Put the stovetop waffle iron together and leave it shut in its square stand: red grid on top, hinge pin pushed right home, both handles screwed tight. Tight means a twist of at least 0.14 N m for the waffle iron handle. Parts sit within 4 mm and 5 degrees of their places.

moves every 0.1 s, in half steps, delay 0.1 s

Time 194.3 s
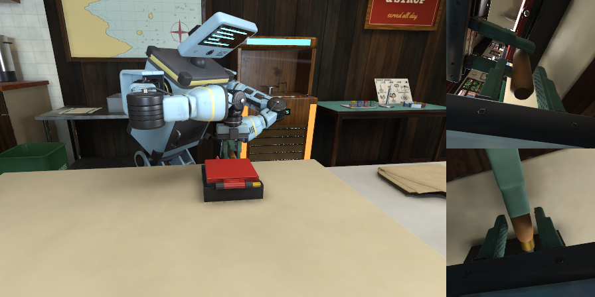C519 R507583469500600500599500510038e447528421 L507580475511501401478597499038e565552561

L499502501490500589500
L499500501490500589500
L500500500489500587500
L500500500489500584500
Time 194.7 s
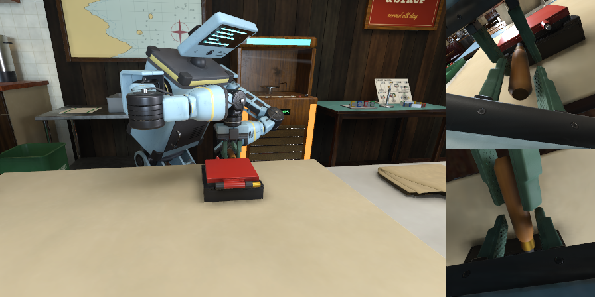C519 R507583469500600500599500510038e447528421 L507580474511501401421561492038e564566571

L500500500491500583500
L500500500492500582500
L501500501492500582500
L501500501491500583500
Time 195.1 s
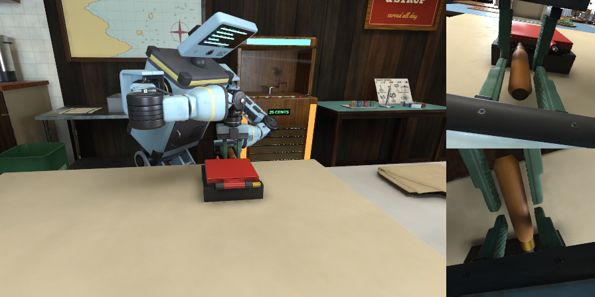C519 R507583469500600500599500510038e447528421 L507580474510501401401500490038e559578580

L499500501491500580500
L499500501491500577500
L500500500491500577500
L500500500493500576500
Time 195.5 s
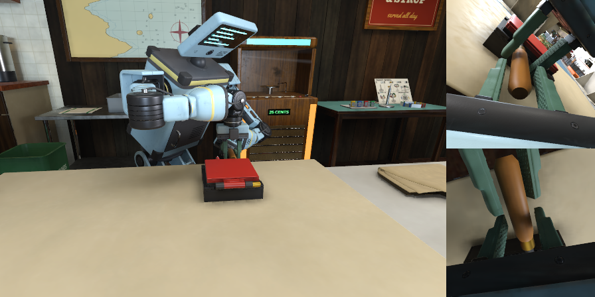C519 R507583469500600500599500510038e447528421 L507580475510500400419442492038e552588587

L500500500491500575500
L500500500491500575500
L500500500494500551500
hold
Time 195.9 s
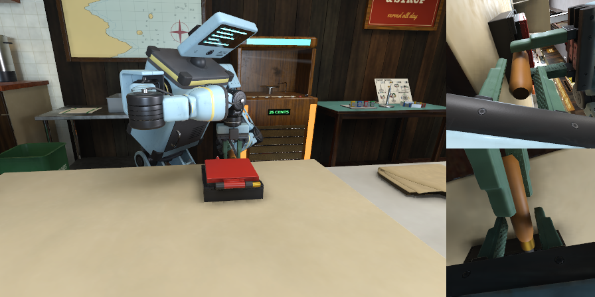C519 R507583469500600500599500510038e447528421 L507580475509500400458409496038e542597593

hold
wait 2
L500500500500500500497
hold
L500500500500500500497
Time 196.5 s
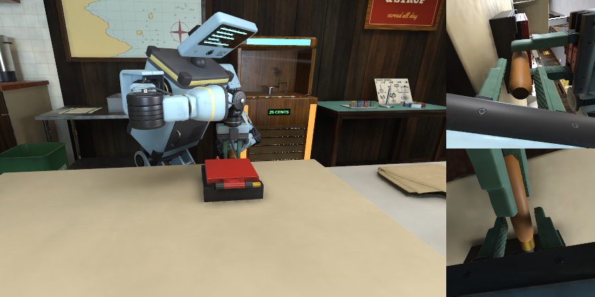C519 R507583469500600500599500510038e447528421 L507580475509499400465406497037e540598594

L500500500500500500497
hold
L500500500500500500497
hold
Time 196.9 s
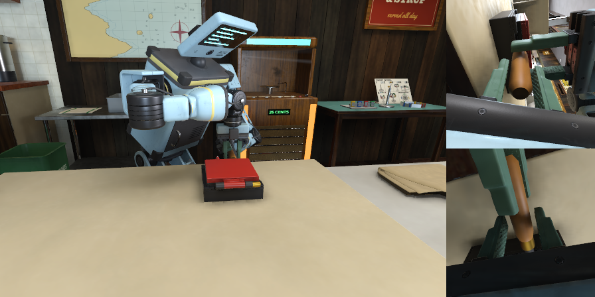C519 R507583469500600500599500510038e447528421 L507580475509499400465406497032e540598594

L500500500500500500497
hold
L500500500500500500497
hold
